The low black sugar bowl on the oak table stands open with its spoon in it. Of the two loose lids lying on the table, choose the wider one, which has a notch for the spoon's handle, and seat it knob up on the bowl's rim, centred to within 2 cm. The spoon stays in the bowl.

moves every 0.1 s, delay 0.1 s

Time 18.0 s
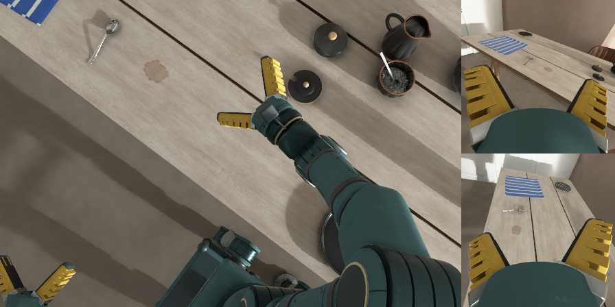C583 R503691304436529571562464570087e537603229 L406707227509507599600498491087e398626146

hold
R504506504498502500500
R511515509496505501500
R519525515494507501500
R526533519492509502500
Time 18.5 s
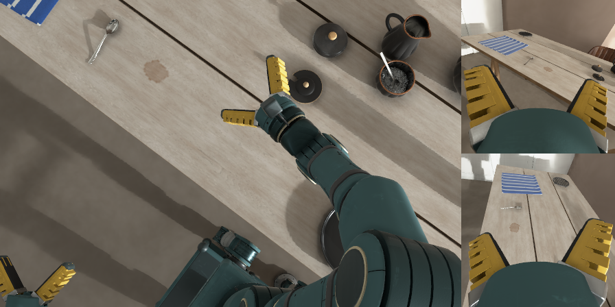C583 R508698308440533573566469568087e537605236 L406707227509507599600498491087e398626146

R529538518491511502500
R530539515491512502495
R530539511491511501500
R531541509490511501488
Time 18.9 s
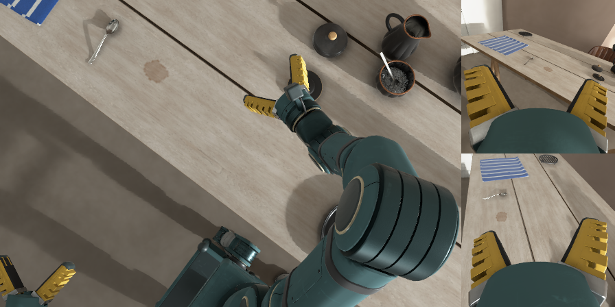C583 R521715314452542577578480560082e540614251 L406707227509507599600498491087e398626146

R530540510491511502500
R531541512491511502485
R529540513491511501500
R528540513492511501491
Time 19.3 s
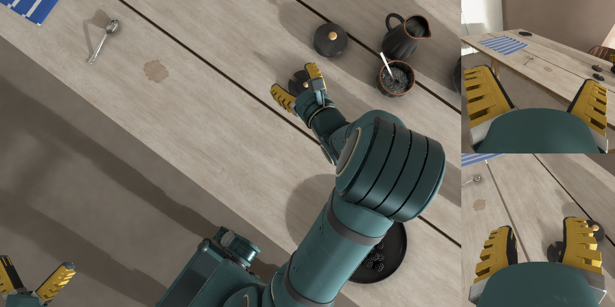C583 R534733319463551578587490548058e543626264 L406707227509507599600498491087e398625146

R527541514492510501500
R524542515491510502500e509531522
R519540514492510502500
R513535512494508501500
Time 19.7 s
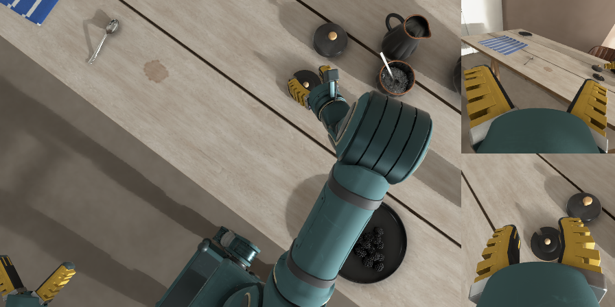C583 R545751326473560576594498535052e546640275 L406707227509507599600498491087e398625146

R507528510495506500500
R502519507497504500500
R500511503498502500500
R500504501
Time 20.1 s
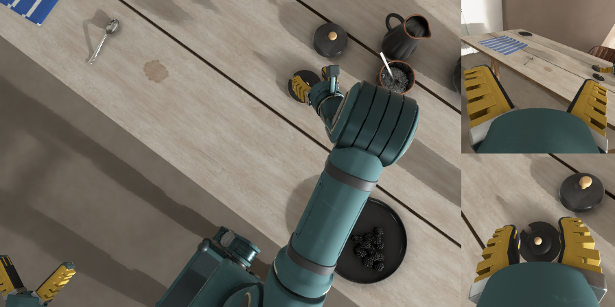C583 R547760329477563574595500530052e546646279 L406707227509507599600498491087e398625146

hold
hold
R498505500500500500488
R496511501500500500474
R495516502
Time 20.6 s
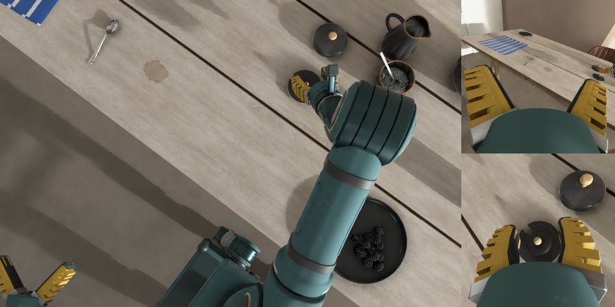C583 R546762329477564574596500529052e546649280 L406707227509507599600498491087e398626146

R496517502
R498514501
R499511500
R500507500
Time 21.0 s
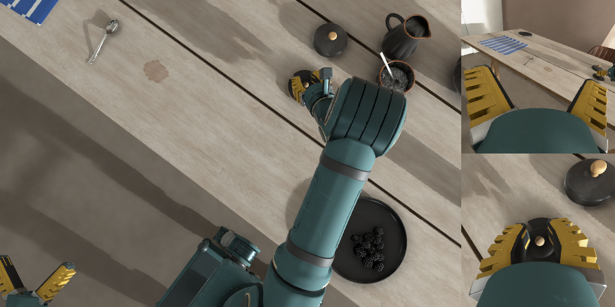C583 R545769330477564574596500530027e546654283 L406707227509507599600498491087e398626146

R500504500
hold
hold
R500500499500500500481
hold
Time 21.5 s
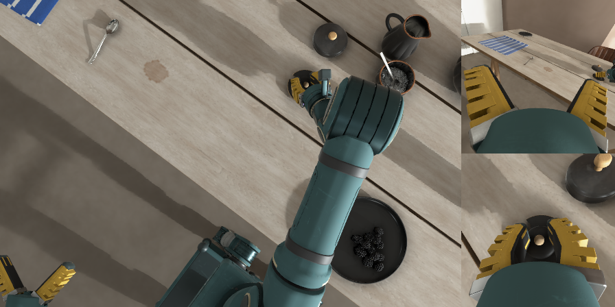C583 R545771330477564574596500529027e546656284 L406707227509507599600498491087e398626146

hold
hold
hold
hold
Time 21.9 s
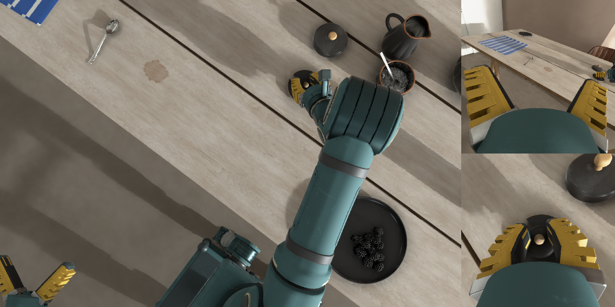C583 R545771329477564574596500529013e546656284 L406707227509507599600498491087e398626146

R500499501500500500495
R500493501
R501484500
R504474499
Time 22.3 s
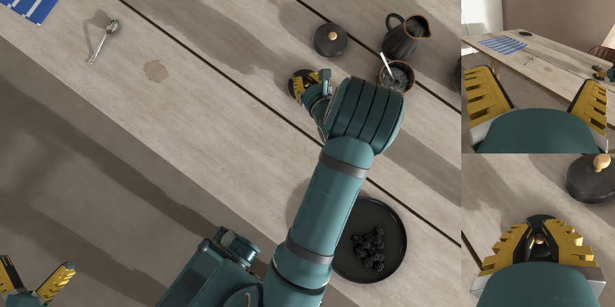C583 R545769330477564574596500529012e545655283 L406707227509507599600498491087e398626146

R506468499
R507472499
R507482499
R505491500
